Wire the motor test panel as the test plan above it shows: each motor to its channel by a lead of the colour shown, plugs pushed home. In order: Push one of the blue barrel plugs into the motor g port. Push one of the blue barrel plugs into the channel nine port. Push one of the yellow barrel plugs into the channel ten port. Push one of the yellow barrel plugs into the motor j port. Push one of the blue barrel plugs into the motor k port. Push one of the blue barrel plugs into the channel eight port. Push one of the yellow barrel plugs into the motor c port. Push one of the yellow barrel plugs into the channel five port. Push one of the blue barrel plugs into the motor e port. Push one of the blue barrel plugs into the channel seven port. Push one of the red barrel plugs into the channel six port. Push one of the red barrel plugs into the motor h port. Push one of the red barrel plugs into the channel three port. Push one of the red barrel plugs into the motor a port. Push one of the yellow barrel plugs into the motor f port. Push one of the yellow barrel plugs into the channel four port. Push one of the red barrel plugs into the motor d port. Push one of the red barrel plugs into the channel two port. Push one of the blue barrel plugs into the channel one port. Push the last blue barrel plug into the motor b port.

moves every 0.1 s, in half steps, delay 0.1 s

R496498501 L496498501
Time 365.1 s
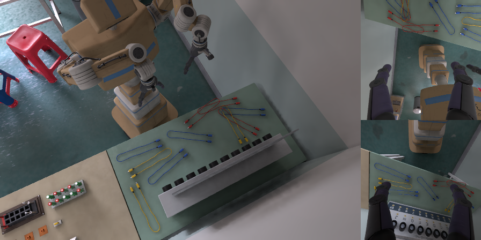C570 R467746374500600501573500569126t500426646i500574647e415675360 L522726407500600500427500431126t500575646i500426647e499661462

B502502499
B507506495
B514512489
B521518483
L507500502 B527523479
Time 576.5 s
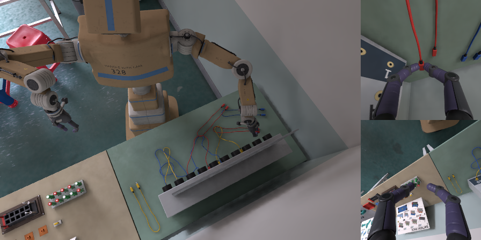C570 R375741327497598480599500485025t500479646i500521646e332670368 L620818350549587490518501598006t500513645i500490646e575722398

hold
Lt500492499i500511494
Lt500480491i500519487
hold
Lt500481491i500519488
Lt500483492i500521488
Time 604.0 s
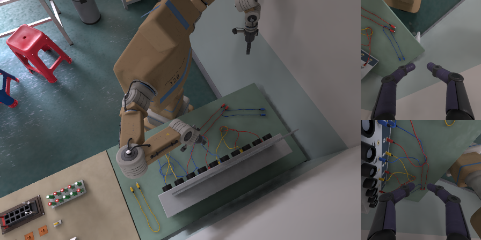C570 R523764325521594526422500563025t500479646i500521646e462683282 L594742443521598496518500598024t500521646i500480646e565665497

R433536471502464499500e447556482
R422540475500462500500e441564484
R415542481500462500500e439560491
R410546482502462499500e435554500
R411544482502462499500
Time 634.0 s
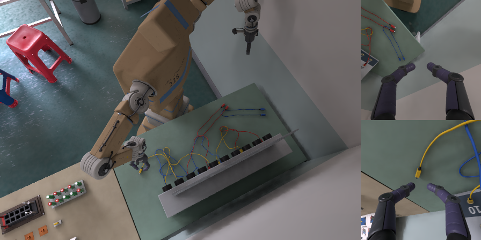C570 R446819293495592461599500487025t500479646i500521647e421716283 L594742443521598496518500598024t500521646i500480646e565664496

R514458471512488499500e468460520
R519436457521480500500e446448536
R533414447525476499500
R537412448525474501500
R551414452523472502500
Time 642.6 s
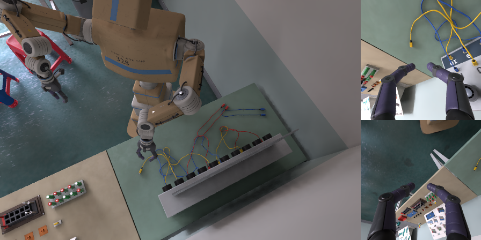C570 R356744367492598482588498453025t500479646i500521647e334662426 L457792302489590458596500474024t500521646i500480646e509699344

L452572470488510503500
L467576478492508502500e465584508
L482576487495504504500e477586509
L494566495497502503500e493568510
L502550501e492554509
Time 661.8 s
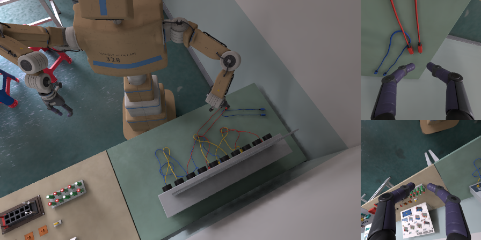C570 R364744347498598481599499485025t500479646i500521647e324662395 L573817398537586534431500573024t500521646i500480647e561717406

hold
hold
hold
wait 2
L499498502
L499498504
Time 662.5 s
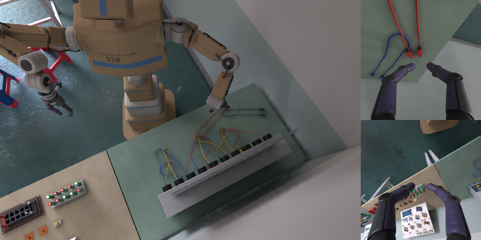C570 R364744347498598481599499485025t500479646i500521647e324662395 L573820398536587535430500572024t500521646i500480647e561719405

hold
hold
hold
L490510495t500498499i500504499
L484524488t500493498i500510497
L483536484t500497499i500504498e477538479
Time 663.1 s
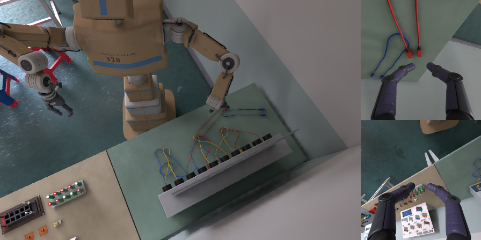C570 R364744347498598481599499485025t500479646i500521647e324662395 L572822398536587535430500572024t500520646i500480647e560720404

L486540487t500501501i500499501e479544485
L498532501
L510518512
L513508517
L511502518i500499500
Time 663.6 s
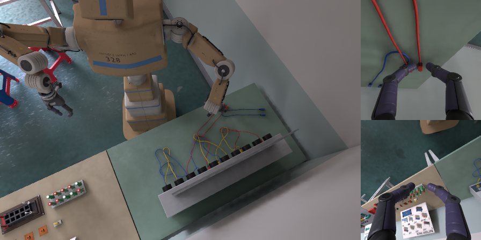C570 R364744347498598481599499485025t500479646i500521647e324662395 L571831397536586535430500571020t500519646i500482647e557728402

L507500510
hold
hold
hold
Lt500495500i500505500
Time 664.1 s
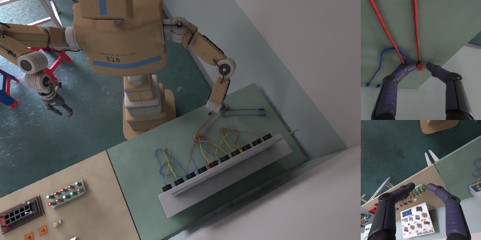C570 R364744347499598481599498485025t500479646i500521647e324662395 L573831398536587535430500572021t500519646i500482647e558728404

hold
Lt500495500i500505500
Lt500494500i500505500
Li500505500
Lt500494500i500505500
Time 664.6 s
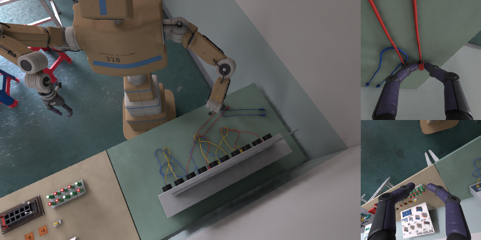C570 R364744347499598481599498485025t500479646i500521647e324662395 L573831399536587535430500571010t500514647i500487647e558728404

Lt500494497i500509496
L501498502t500483491i500524487
Lt500474484i500537475
L501496502i500535477
L498494499t500482490i500528484
L487492489t500489495i500519491
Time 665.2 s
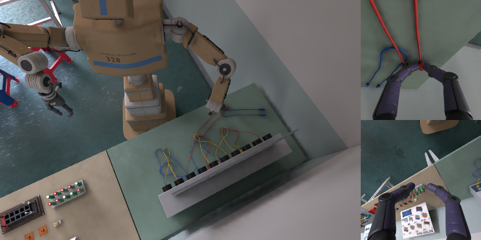C570 R364744347498598481599499485025t500479646i500521647e324662395 L573831399536587535430500572005t500511645i500489646e558728404

L475486478
L474460481
L480436489i500518491
L491436496t500486494i500520490
L498450501t500483492i500524487
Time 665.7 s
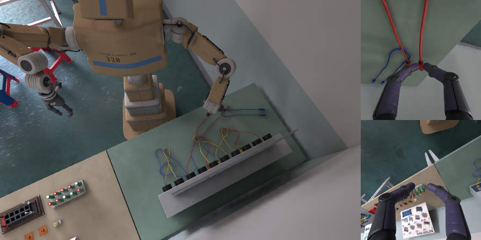C570 R364744347498598481599499485025t500479646i500521647e324662395 L569824394536587534430501572006t500512646i500489646e558724402

L501470504502498499500t500481491i500528484
Lt500482491i500526485
Lt500488495i500518491
hold
Lt500491498i500510496
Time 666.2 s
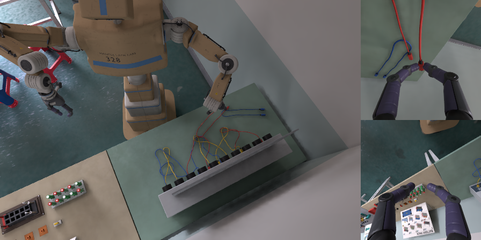C570 R364744347498598481599499485025t500479646i500521647e324662395 L568817394536587535430500571006t500512645i500490646e559721403

Lt500479490i500519488
hold
Lt500481490i500520487
Lt500484492i500523487
hold
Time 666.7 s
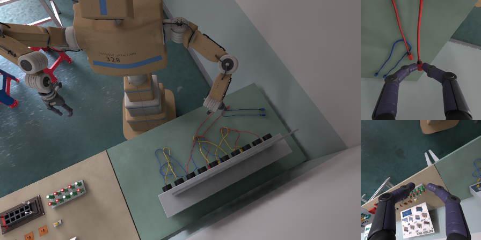C570 R364744347498598481599499485025t500479646i500521647e324662395 L568817394536587535430500571006t500509645i500486646e559721403

hold
hold
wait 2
L501472502492500509500
L500448500485502515500e536452546
L501436496483508520500
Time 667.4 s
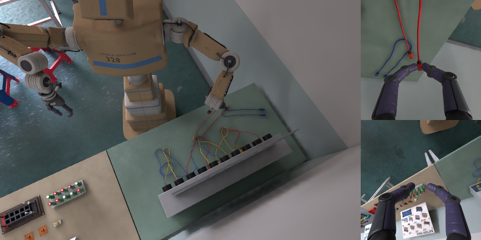C570 R364744347499598481599499485025t500479646i500521647e324662395 L569814394532589532430500571006t500509645i500486645e561719406

L500436485483514520500
L500450473488524516500
L500466463495532510500
L498480457499536502500
L496490457500536500500
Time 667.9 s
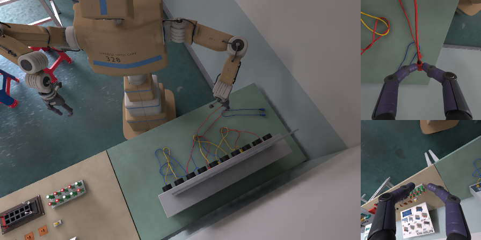C570 R364744347498598481599499485025t500479646i500521647e324662395 L569802387524596516446500584006t500509645i500486645e568710418

L496492457500538500500
L497490459498538501500
L496490457498538501500
L494490456499538498500
L494492458499538498500e485488475
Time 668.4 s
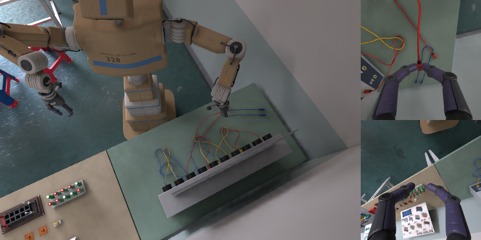C570 R364744347498598481599499485025t500479646i500521647e324662395 L569800374528596506478500598006t500509645i500486645e566708413

L495492460500536500500e489488482
L496490457498538501500
L496492457498538501500
L494492458500538500500
L495490460499536498500
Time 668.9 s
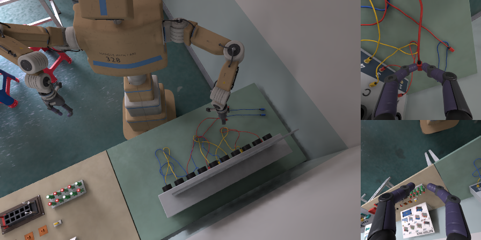C570 R364744347498598481599499485025t500479646i500521647e324662395 L568799362529596496513500599006t500509645i500486645e563706409

L494488458498536499500
L494490458498538499500
L496492457498538499500
L496492457498536499500
L497492459497536497500
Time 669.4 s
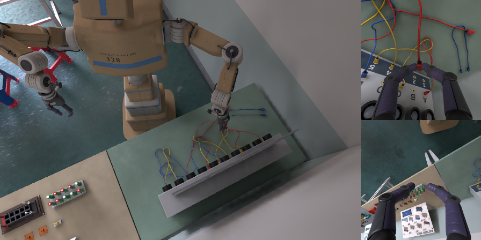C570 R364744347498598481599499485025t500479646i500521647e324662395 L567797350527595486546500589006t500509645i500486645e561706406

L499492459495538497500
L499492459494538495500
L497492459494538495500
L497492459494536495500
L499492459493536496500
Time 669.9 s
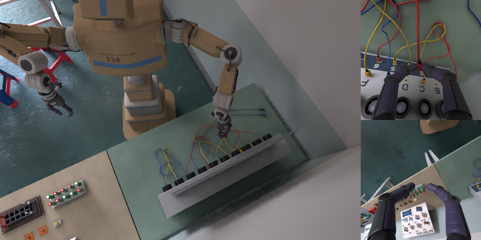C570 R364744347498598481599499485025t500479646i500521647e324662395 L567796338523594474574501568006t500509645i500486645e560706404

L501498454492536494500
L506508448490534493500e491528484
L514522446488524493500e488538481
L520532446485514492500e481540478
L518532455486508494500
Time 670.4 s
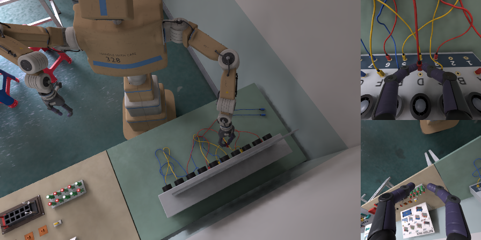C570 R364744347498598481599499485025t500479646i500521647e324662395 L569799324519590461589500545006t500509645i500486645e558710401

L512526469488502495500
L506512484
hold
L499496502
hold
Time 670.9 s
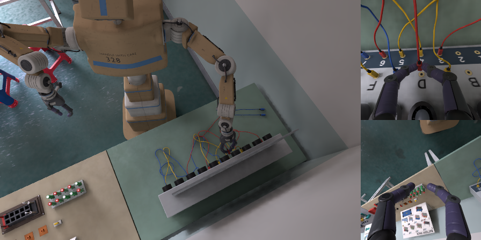C570 R364744347498598481599499485025t500479646i500521647e324662395 L572804317521587455590500543006t500509645i500486645e555716397

L500496500
L505496490498502499500
L511496480
L512496478
L509496481
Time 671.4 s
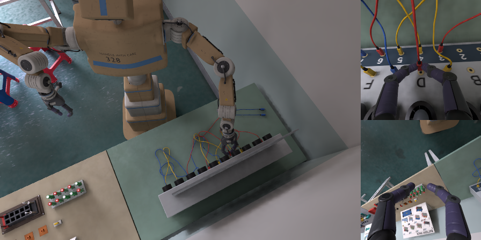C570 R364744347498598481599499485025t500479646i500521647e324662395 L574804314521586454591500542006t500509645i500486645e554717396

L507496481
L507496481
L507498479498500499500
L507498479
L504498486
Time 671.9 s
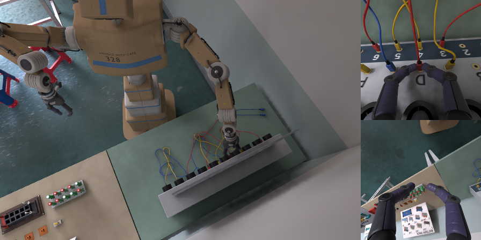C570 R364744347499598480599498485025t500479646i500521647e324662395 L576804310521587455591500542006t500509645i500487645e548720391

hold
L502496493
L501496498
L499496498
hold
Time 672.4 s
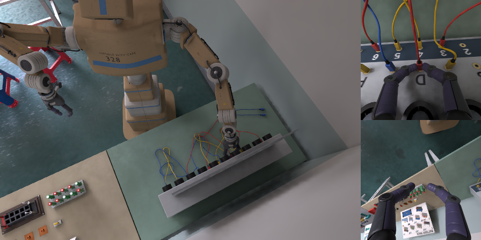C570 R364744347499598481599499485025t500479646i500521647e324662395 L576804310521586455591500542006t500509645i500487644e547721390

hold
Lt500488494i500518492
Lt500496498i500506498
Lt500501500i500499500
Lt500503500i500497500
Lt500504500i500495500
